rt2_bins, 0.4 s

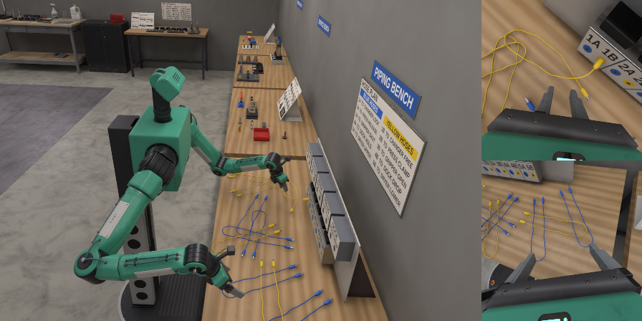R 383 -557 216, 55 27 -79, 44 -90 0, 110. L 638 189 113, 37 20 -91, 49 -87 0, 33. Base. Camera 387 -1402 1184, 1 87 -50, 100 1 3

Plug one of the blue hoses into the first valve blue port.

0 128 128 128 128 128 128 0 96 143 127 127 127 197 179 128 128 128
